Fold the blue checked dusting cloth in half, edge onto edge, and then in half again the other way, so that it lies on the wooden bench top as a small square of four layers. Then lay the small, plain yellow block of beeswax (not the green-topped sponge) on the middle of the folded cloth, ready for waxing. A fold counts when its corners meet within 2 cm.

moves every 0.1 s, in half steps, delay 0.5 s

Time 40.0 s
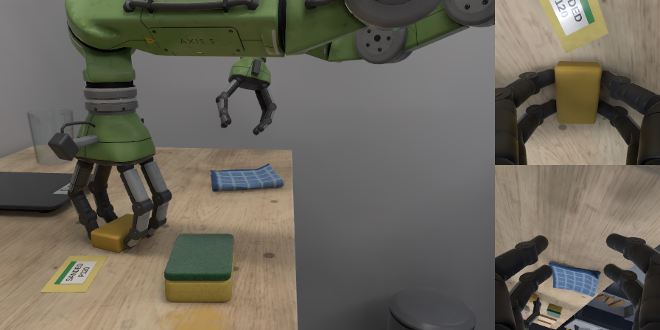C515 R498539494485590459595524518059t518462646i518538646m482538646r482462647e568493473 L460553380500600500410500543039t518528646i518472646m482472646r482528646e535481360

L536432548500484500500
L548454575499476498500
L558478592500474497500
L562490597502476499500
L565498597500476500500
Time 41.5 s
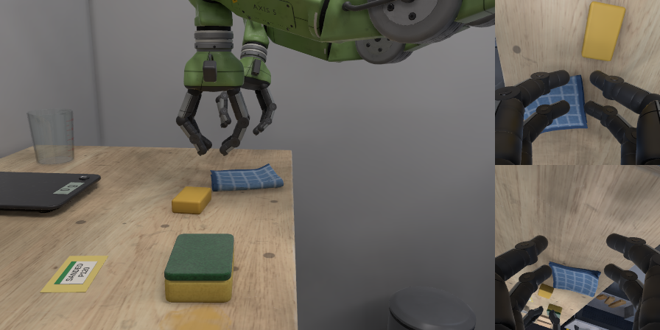C515 R498539494485590459595524518059t518462646i518538646m482538646r482462647e568493473 L489537430500600499400500500029t518524646i518478646m482478646r482522646e549484381

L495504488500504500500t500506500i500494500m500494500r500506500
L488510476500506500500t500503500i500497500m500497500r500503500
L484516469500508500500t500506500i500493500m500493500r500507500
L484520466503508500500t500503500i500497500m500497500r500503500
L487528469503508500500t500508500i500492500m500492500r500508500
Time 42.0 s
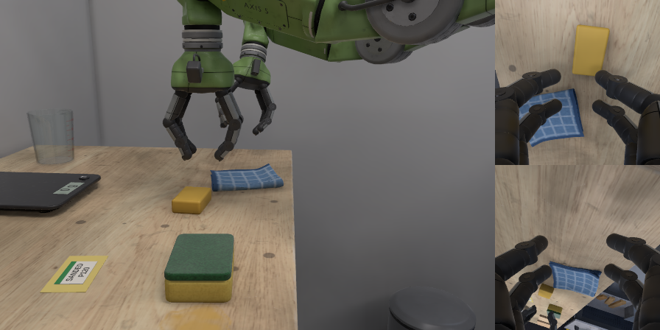C515 R498539494485590459595524518059t518462646i518538646m482538646r482462647e568493473 L484536420500600499400500508034t518525647i518475646m482475646r482525647e548485378

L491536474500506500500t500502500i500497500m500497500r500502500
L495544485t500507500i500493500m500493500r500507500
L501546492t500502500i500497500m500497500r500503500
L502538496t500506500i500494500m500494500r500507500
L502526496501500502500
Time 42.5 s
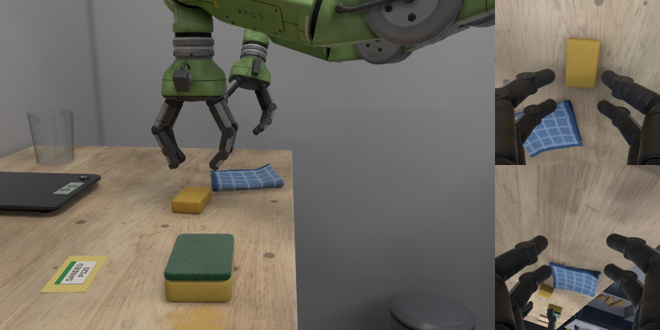C515 R498539494485590459595524518059t518462646i518538646m482538646r482462647e568493473 L480541414500600500401500514049t518533647i518468646m482468646r482532647e546486374

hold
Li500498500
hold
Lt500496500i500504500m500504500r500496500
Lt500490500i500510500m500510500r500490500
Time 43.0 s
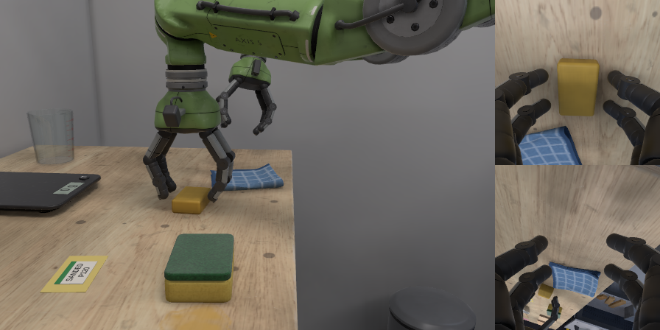C515 R498539494485590459595524518059t518462646i518538646m482538646r482462647e568493473 L479552411501600500401501516063t518540647i518461646m482461646r482540647e546488374

Lt500488500i500512500m500512500r500488500
Lt500488500i500512500m500512500r500488500
L503498497t500498500i500502500m500502500r500497500
Lt500492498i500511498m500511498r500488498
Lt500484495i500522494m500521494r500479494
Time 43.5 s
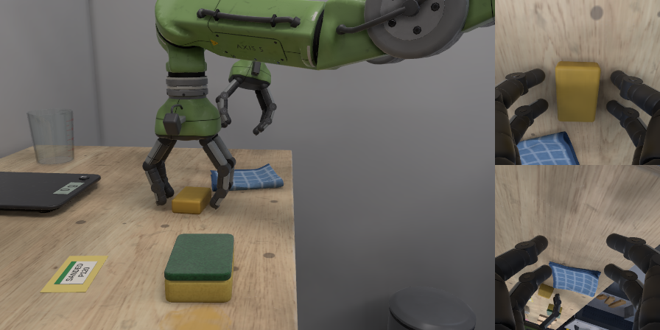C515 R498539494485590459595524518059t518462646i518538646m482538646r482462647e568493473 L479553411500600500401500516060t518538647i518462646m482462646r482539647e546488373

Lt500478492i500531489m500531489r500470489
Li500529489m500529489
hold
hold
L504482499
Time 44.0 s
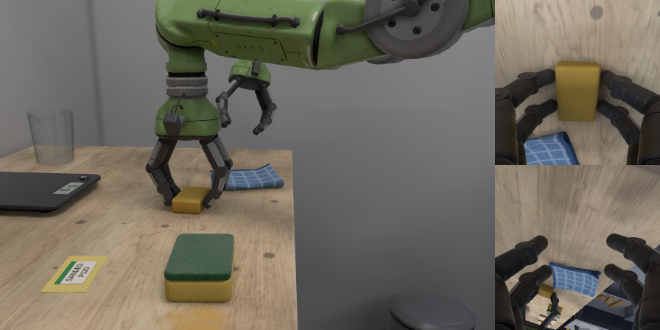C515 R498539494485590459595524518059t518462646i518538646m482538646r482462647e568493473 L479553411500600500401500516041t518529647i518471646m482471646r482529647e546488373

L505466503
L508448509500498500500
L514440517500496500500
L527446538500488500500
L539462558500482500500
L547478570500478500500
L548490575500478500500
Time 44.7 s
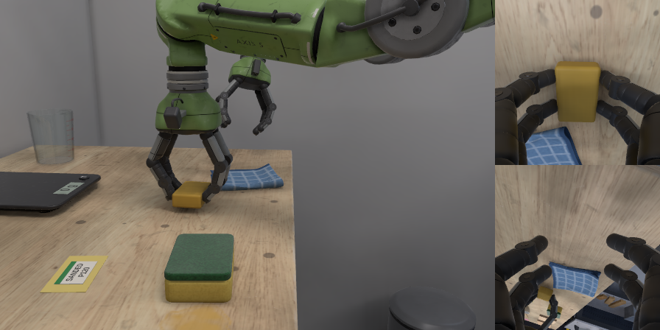C515 R498539494485590459595524518059t518462646i518538646m482538646r482462647e568493473 L479548412500600500401500516039t518527646i518472646m482472646r482527646e546488374

L547500576499478498500
L544506573500478500500
L542512564500482500500
L540516553502488499500
L530514538503494500500
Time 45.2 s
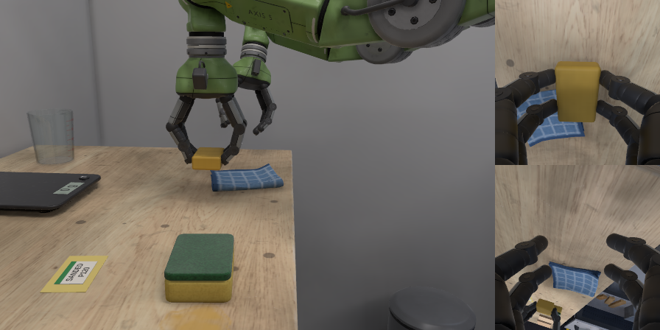C515 R498539494485590459595524518059t518462646i518538646m482538646r482462647e568493473 L486538424499600500400499504039t518527646i518472646m482472646r482527646e549486380

L522512523503496500500
L512506511
hold
hold
hold
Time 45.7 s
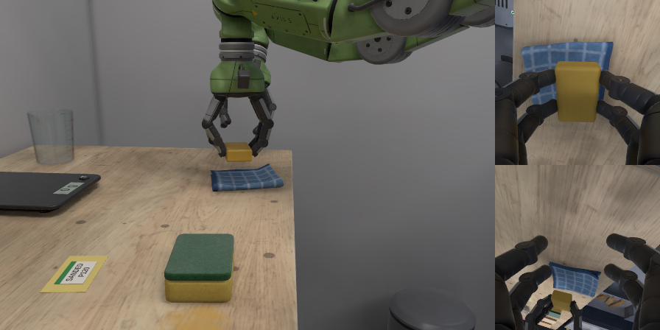C515 R498539494485590459595524518059t518462646i518538646m482538646r482462647e568493473 L498542443501600499401500486039t518527646i518472646m482472646r482527646e553482390

hold
hold
L503496495
hold
hold
hold
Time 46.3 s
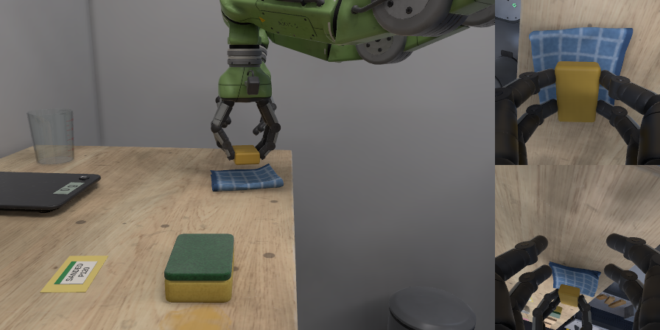C515 R498539494485590459595524518059t518462646i518538646m482538646r482462647e568493473 L499543446500600500401500485039t518527646i518472646m482472646r482527646e554482391

L502510496
L502522496
L502530496
L500530497
L499524496
L502516496
L502506496
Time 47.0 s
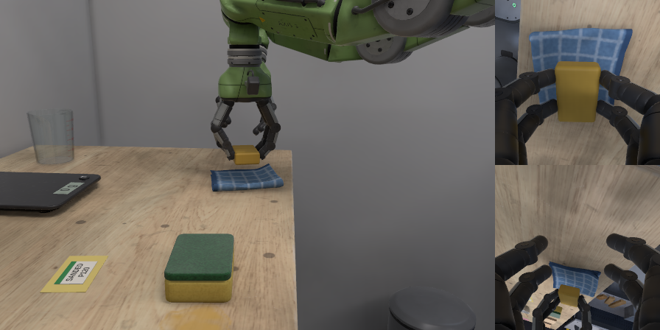C515 R498539494485590459595524518059t518462646i518538646m482538646r482462647e568493473 L499544446500600500401500485039t518527646i518472646m482472646r482527646e554483391

L503500497
hold
hold
Lt500490497i500515496m500515496r500485496
Lt500501500i500501500m500501500r500499500
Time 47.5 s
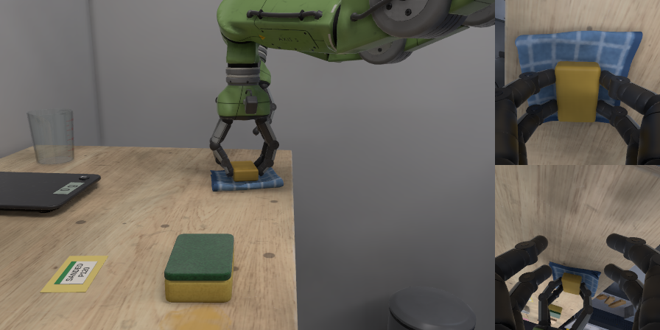C515 R498539494485590459595524518059t518462646i518538646m482538646r482462647e568493473 L499551446500600500401500485039t518527646i518472646m482472646r482527646e553483391

Li500499500m500499500r500501500
Lt500501500i500498500m500499500r500501500
Lt500501500i500498500m500498500r500501500
Lt500502500i500498500m500498500r500502500
Lt500509500i500492500m500491500r500509500
Lm500492500
hold
Lr500503500
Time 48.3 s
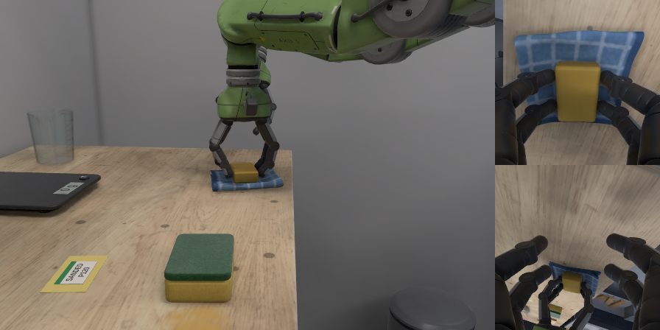C515 R498539494485590459595524518059t518462646i518538646m482538646r482462647e568493473 L499551446500600500401500485043t518529646i518470646m482470646r482530647e553483391

hold
hold
L503492497t500501500i500498500m500499500r500501500
L502480496503500503500
L503462495504500505500t500504500i500496500m500496500r500504500
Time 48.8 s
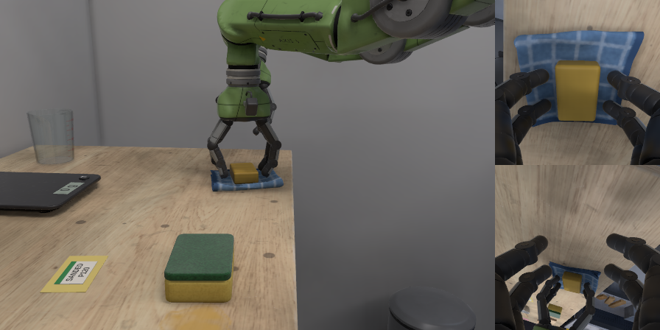C515 R498539494485590459595524518059t518462646i518538646m482538646r482462647e568493473 L499551446500600500401500485060t518538646i518462646m482462646r482538647e553483391

L506446492505500506500
L511436482506500508500t500505500i500496500m500495500r500505500
L524434464506500508500i500497500
L537440448505500506500t500503500i500497500m500497500r500503500
L543452440504500505500m500498500r500502500
L543462437503500503500t500502500i500497500m500498500r500502500
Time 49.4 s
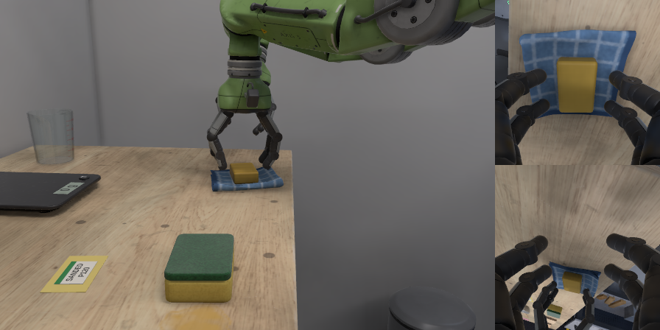C515 R498539494485590459595524518059t518462646i518538646m482538646r482462647e568493473 L499544445497600503401498485066t518541646i518459646m482459646r482541647e555486389

L543468440503500503500i500498500m500498500r500502500
L538474449501500502500i500498500
L528480463500500500500
L518488474500500500500
hold
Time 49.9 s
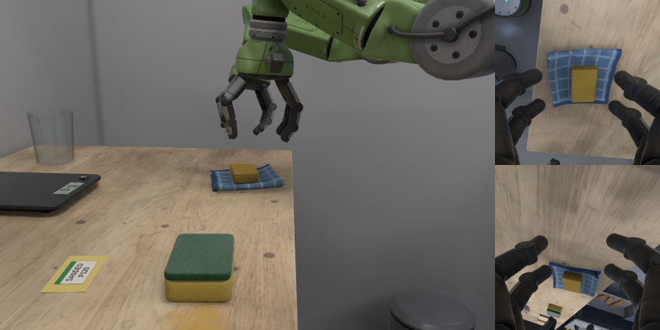C515 R498539494485590459595524518059t518462646i518538646m482538646r482462647e568493473 L507530433490599509402492484074t518545646i518455646m482455646r482545647e565496378

hold
hold
hold
L503498497
hold
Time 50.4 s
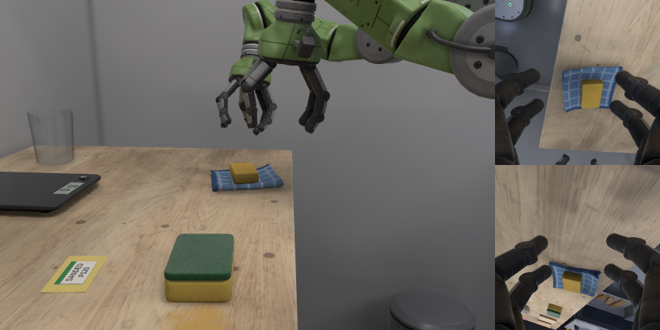C515 R498539494485590459595524518059t518462646i518538646m482538646r482462647e568493473 L513526425489599511402490484076t518546646i518454646m482454646r482546647e571499372

hold
hold
hold
hold
hold
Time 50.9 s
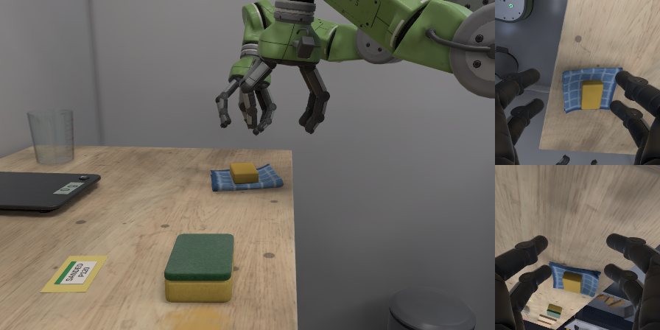C515 R498539494485590459595524518059t518462646i518538646m482538646r482462647e568493473 L513526425489599510402491484076t518546646i518454646m482454646r482546647e570498372

hold
hold
hold
hold
hold
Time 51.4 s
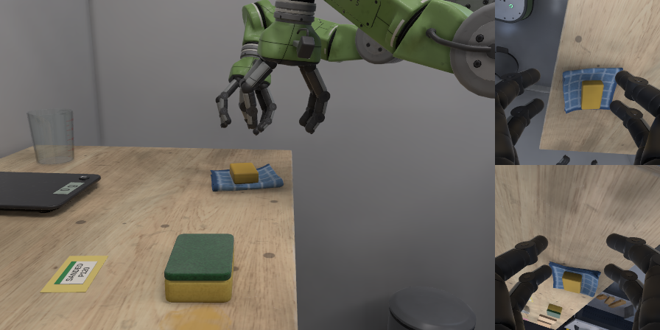C515 R498539494485590459595524518059t518462646i518538646m482538646r482462647e568493473 L513526425489599510402491484076t518546646i518454646m482454646r482546647e570498372

done
